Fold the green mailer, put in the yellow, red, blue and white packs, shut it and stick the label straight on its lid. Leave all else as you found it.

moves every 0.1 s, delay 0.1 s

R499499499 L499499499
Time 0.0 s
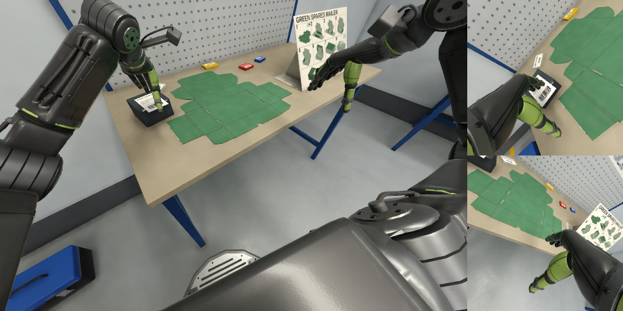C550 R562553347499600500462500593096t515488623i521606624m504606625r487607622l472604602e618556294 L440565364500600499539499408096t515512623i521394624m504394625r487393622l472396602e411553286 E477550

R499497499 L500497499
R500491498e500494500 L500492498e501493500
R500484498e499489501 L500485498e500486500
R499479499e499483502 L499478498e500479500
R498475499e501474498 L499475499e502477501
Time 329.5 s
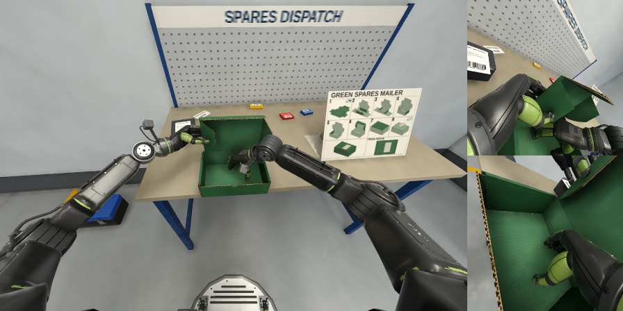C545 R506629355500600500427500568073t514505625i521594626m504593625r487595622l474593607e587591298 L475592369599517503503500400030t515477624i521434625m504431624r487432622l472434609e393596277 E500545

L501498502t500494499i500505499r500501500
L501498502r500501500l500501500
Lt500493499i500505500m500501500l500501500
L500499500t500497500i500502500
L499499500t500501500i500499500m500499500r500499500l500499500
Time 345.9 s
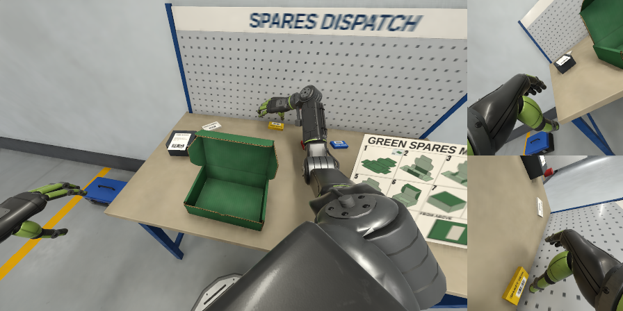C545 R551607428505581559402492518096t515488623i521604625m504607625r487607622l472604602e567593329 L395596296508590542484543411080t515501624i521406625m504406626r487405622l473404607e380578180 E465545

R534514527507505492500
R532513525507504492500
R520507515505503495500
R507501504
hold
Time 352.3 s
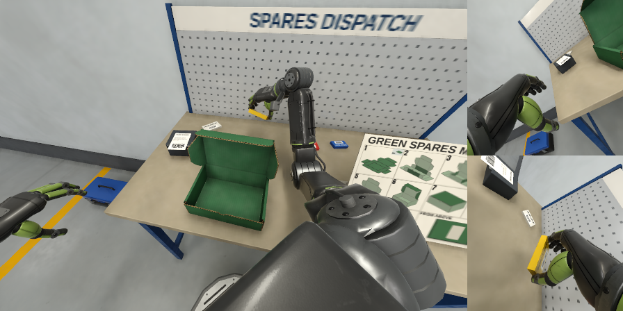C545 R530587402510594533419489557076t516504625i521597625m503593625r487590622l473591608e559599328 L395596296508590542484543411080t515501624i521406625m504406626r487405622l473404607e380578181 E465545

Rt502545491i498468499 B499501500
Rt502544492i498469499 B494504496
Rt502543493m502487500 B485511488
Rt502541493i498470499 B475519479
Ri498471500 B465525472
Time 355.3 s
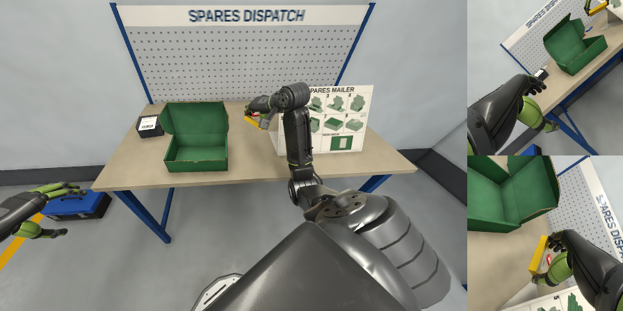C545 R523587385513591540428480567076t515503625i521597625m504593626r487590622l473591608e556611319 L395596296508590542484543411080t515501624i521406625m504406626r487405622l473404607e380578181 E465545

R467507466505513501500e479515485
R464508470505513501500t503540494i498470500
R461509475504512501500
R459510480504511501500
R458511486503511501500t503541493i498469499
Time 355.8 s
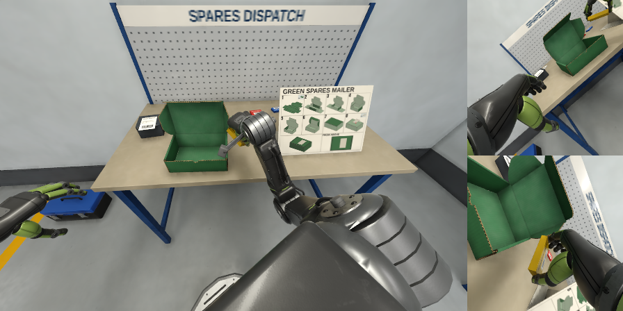C545 R505592368521587545446472580076t515503625i521597625m504593626r487590622l473591608e545619311 L395596296508590542484543411080t515501624i521406625m504406626r487405622l473404607e380578181 E465545

R457511491503511501500
R456511496503510501500
R457512500502509501500
R465515508498507500500
R475519517495505498500t503540494i498470500
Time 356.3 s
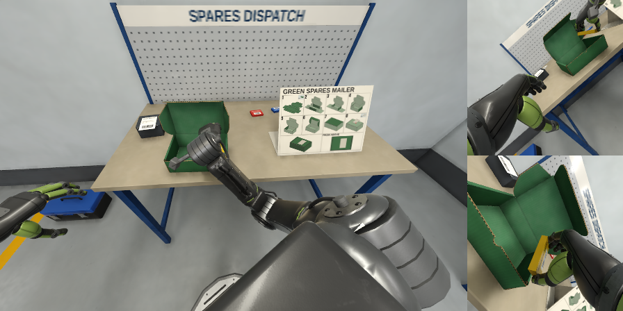C545 R479599364530585544465467588076t516503625i521596625m504593626r487590622l473591608e523619307 L395596296508590542484543411080t515501624i521406625m504406626r487405622l473404607e380578181 E465545

R487524526491502497500
R496530531487501496500
R500536527485500495500
R501539519486499495500
R502532510489499497500
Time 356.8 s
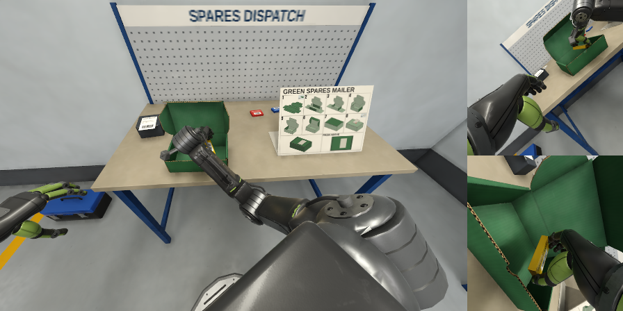C545 R473614376538589526467487593076t516503625i521597625m504593626r487590622l473591608e518615309 L396596296508590542484543411080t515501624i521406625m504406626r487405622l473404607e380578181 E465545

R502521504493500498500
R502516502
R502514501499500500500t501531497i498477501m502491499
R502509500t500511500i499492501m501497500
R502505500t500499500i500501500m500501500r500501500l500501500
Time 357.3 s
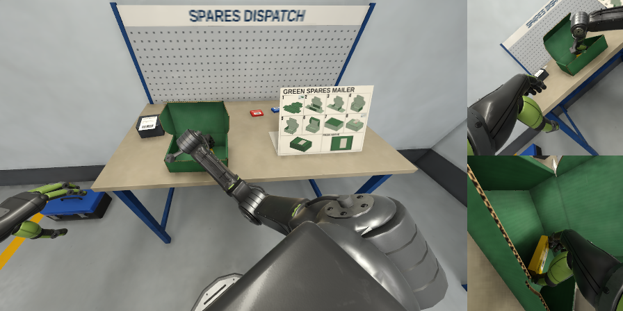C545 R473627379541590516466499594077t516503625i521596625m504592625r487590622l473591608e518615309 L396596296508590542484543411080t515501624i521406625m504406626r487405622l473404607e380577181 E465545

Rt500497500i500503500m500504501r500504500
Rt500496500i500503501m501506501r500506500l500503499
Rt500489499i500508499m501513500r500511500l500511495
Rt500488498i500505499m501513500r500510500
Rt500493499i500501500m500507500r500508500
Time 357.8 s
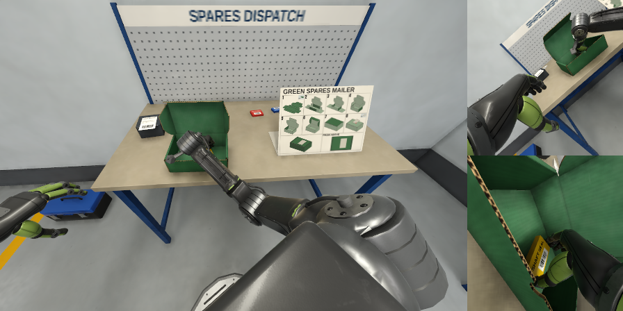C545 R473628379541590516466499594090t516496624i521602625m504599626r487596622l473595607e518616309 L396596296508590542484543411080t515501624i521406625m504406626r487405622l473404607e380578181 E465545

Rt499499500m500499500
hold
hold
hold
Rt500501500
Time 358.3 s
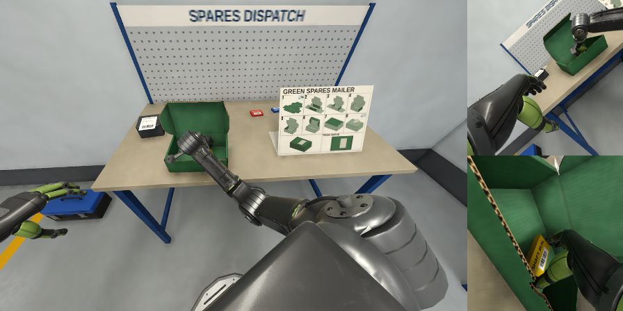C545 R473628379541590515466500594096t515490624i521602625m504604625r487604622l473603603e518616309 L396596296508590542484543411080t515501624i521406625m504406626r487405622l473404607e380578181 E465545

hold
hold
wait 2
R502500500
R503501500
hold
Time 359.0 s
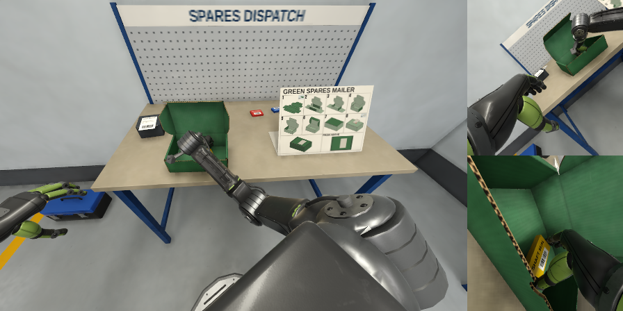C545 R473628379542590515466500594096t515491624i521602625m504604625r487604622l473603603e518616309 L396596296508590542484543411080t515501624i521406625m504406626r487405622l473404607e380578181 E465545

R502499500
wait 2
R501482501
R501464501
R501454498502500501500
R502453494505499503500t500508501i500497500m500495500r500495500l500496502e496489512
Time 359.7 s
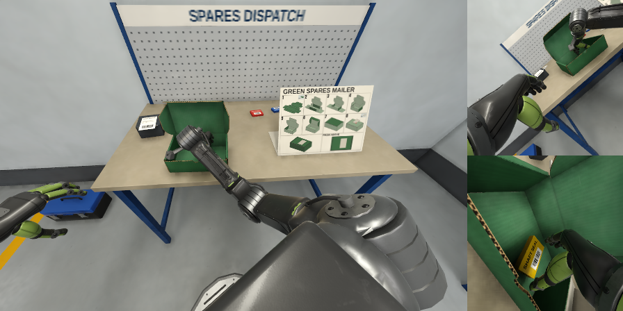C545 R474621379541590515466499594096t515491624i521602625m504604625r487604622l473603603e517613311 L396596296508590542484543411080t515501624i521406625m504406626r487405622l473404607e380578181 E465545

R504458489507497505500i500492500r500491500
R507465484507495508500r500496500
R511473477506492511500t500503500i500499499m500495500r500496500
R516479474506492512500i500500499m500495500
R526487473505493512500t500511501i500497501m500497500l500497502
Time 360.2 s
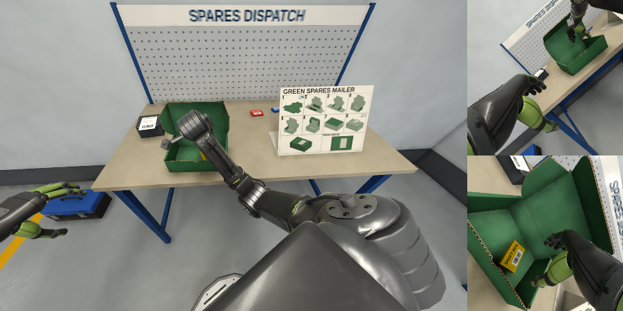C545 R476599371525592530459482589082t515499625i521595626m504597625r487597622l473599605e521615311 L396596296508590542484543411080t515501624i521406625m504406626r487405622l473404607e380577181 E465545

R537494474504495511500t500501500i500501500l499500500e537519486
R544502482501500508500t500498500i500500499m500499500l500497501e540516487
R548508493498504505500i500501499e535513487
R549510504496506503500
R547507513495506502500
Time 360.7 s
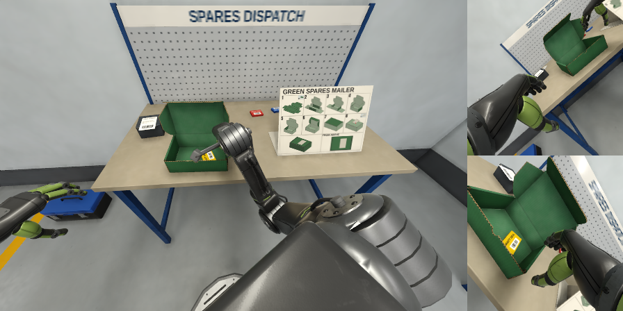C545 R496599363510593534461472588080t515500625i521594625m504594625r487596622l473593608e539623304 L395596296508590542484543411080t515501624i521406625m504406626r487405622l473404607e380578181 E465545

R544503522495506502500
R541499528495506502500e522492514
R538494532495504503500
R536489534495503503500
R532484536496502504500
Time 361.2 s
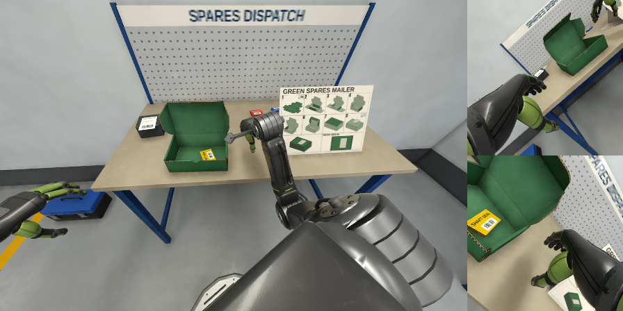C545 R517600374508597525470479593080t515499625i521594625m504594625r487596622l473592608e548620309 L395596296508590542484543411080t515501624i521406625m504406626r487405622l473404607e380578181 E465545

R528481537497501505500
R525478538497500506500
R522478535498499505500
R514486521499499503500
R505495506
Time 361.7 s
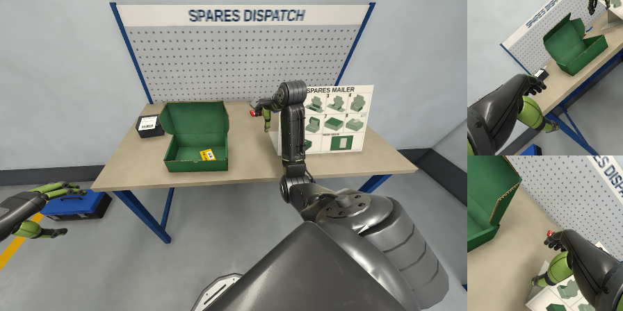C545 R532589395499599517472483595080t515499625i521594625m504594625r487596622l473592608e551606324 L395596296508590542484543411080t515501624i521406625m504406626r487405622l473404607e380578181 E465545

hold
R500498498
hold
hold
R500499499
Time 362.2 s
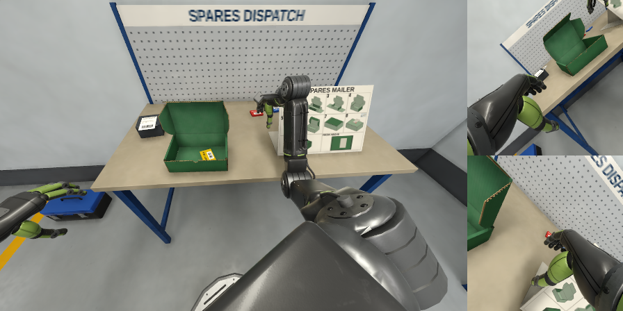C545 R532589396498598517472483595080t515499625i521594625m504594625r487596622l473592608e551606324 L395596296508590542484543411080t515501624i521406625m504406626r487405622l473404607e380578181 E465545

R499499499
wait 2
R501499499
hold
B503500501
B511498502
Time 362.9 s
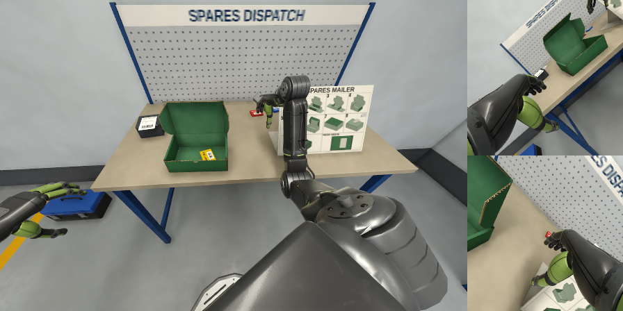C545 R532589396498598517472483595080t515499625i521594625m504594625r487596622l473592608e551606325 L395596296508590542484543411080t515501624i521406625m504406626r487405622l473404607e380578181 E465545

B523496505
B534495507
B543494509
B548493510
B551493511
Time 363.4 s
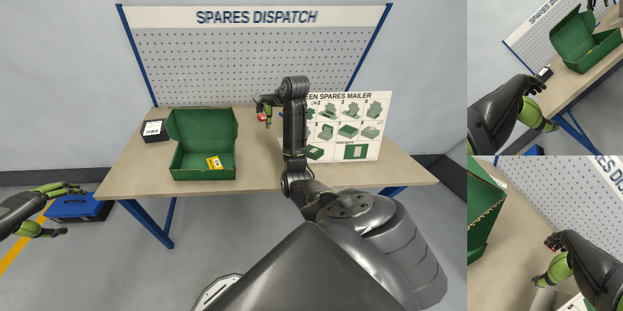C545 R532589396498598517472483595080t515499625i521594625m504594625r487596622l473592608e552606322 L395596296508590542484543411080t515501624i521406625m504406626r487405622l473404607e381578180 E465545

B551493511
B547493510
B541494508
B532496507
B521497505
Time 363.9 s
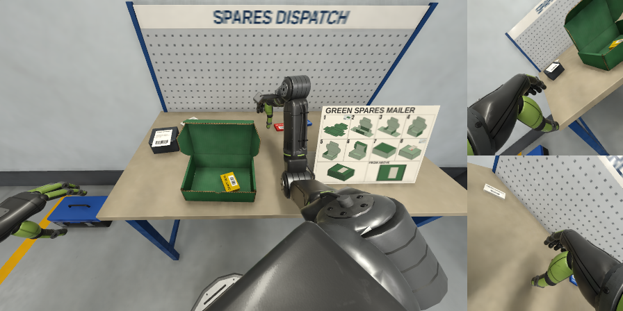C545 R532589395499599517472483595080t515499625i521594625m504594625r487596622l473592608e553606321 L396596295508591542484542411080t515501624i521406625m504406626r487405622l473404607e381577178 E465545

hold
hold
hold
hold
hold
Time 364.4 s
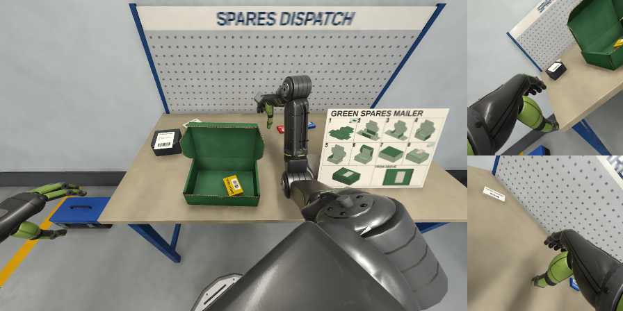C545 R532588396498598518472483595080t515499625i521594625m504594625r487596622l473592608e551607325 L396595295508590542484543411080t515501624i521406625m504406626r487405622l473404607e379577181 E465545

hold
hold
hold
hold
hold
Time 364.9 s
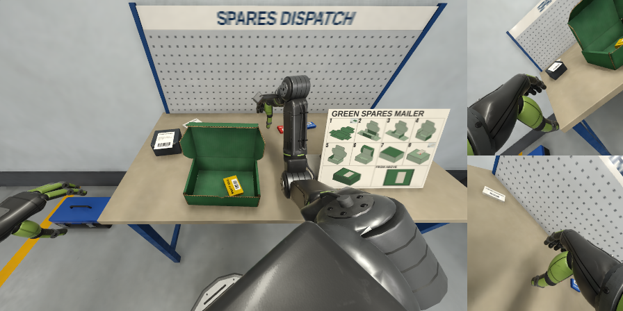C545 R532589396498598517472483595080t515499625i521594625m504594625r487596622l473592608e551606324 L395596296508590542484543411080t515501624i521406625m504406626r487405622l473404607e380577181 E465545

R511510513502501499500t500498500i500502500m500502500r500501500l499505498
R522521528504503497500t500497500i500503500m500504500r500503500l499506497
R528525533505504496500
R530524532505504496500t500497500i500503500m500504500r500503500l499505498
R531522531503504495500m500502500
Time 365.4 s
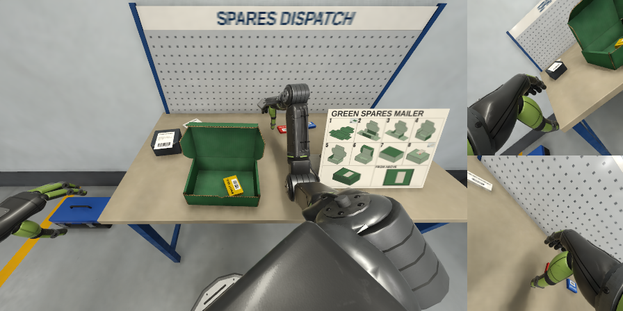C545 R543599409504597523476479595087t515496625i521598625m504598625r487599622l473595607e556608322 L395596296508590542484543411080t515501624i521406625m504406626r487405622l473404607e380578181 E465545

R531520531502505493500
R531519531500506492500
R533518531498506491500
R535515530496506489500
R536512529494506488500
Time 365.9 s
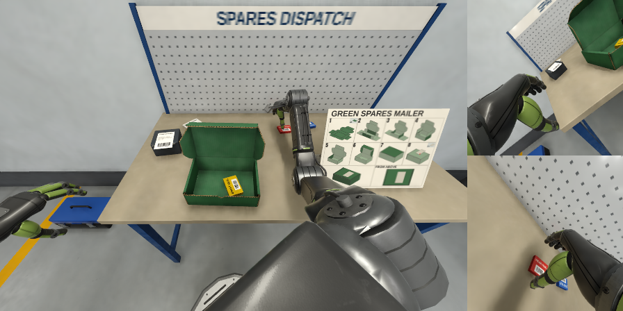C545 R561610426522596518483486597090t515494625i521599625m504599625r487599622l472599605e560600327 L395596296508590542484543411080t515501624i521406625m504406626r487405622l473404607e380578181 E465545

R534507525492505488500
R531503520491505489500
R519500510494503493500
hold
R500498499501500499500
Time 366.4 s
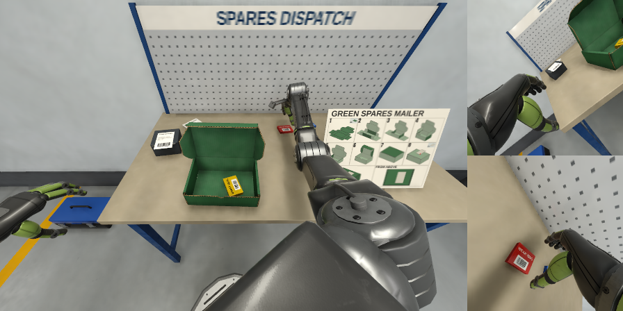C545 R574613434537593504488501599090t515494625i521599625m504599625r487599622l472599605e560586336 L395596296508590542484543411080t515501624i521406625m504406626r487405622l473404607e380577180 E465545

R500498499
R500502499
R500522499500499500500
R500541499
R500535499500499500500
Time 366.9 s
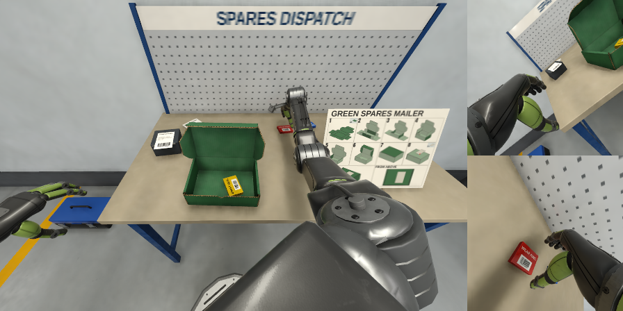C545 R575622434537593504487500599090t515494625i521599625m504599625r487599622l472599605e560589334 L395596296508590542484543411080t515501624i521406625m504406626r487405622l473404607e380577181 E465545

R500518499
R500510498
R500509498
hold
R500500499
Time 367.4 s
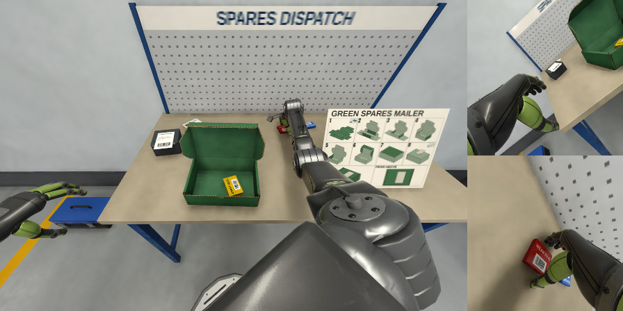C545 R575630434537593505487500599090t515494625i521599625m504599625r487599622l472599605e559591333 L395596296508590542484543411080t515501624i521406625m504406626r487405622l473404607e380577181 E465545

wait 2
Rt500510500i500487500m500488500r500490499l500490504
hold
Rt500509499i500488500m500489500r500489500l500491503
Rt500508499i501487500m500488500r500488500l500487501
Rt500510500i501487501m500488500r500487500l500489500
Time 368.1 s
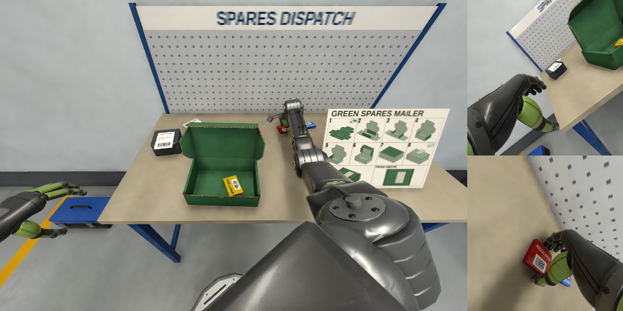C545 R575629434537593505487500599068t515505625i520588625m504587626r487588622l472589609e559591333 L395596296508590542484543411080t515501624i521406625m504406626r487405622l473404607e380578181 E465545

Rt500511500i501489500m500495500l500495500
Rt500499500i500495500m500499500l500498500
Rt500499500i500500499m500498500r500496500l500497500
Rt501517498i500491499m500492498
Rt503537492i500482497m500489497r500498500
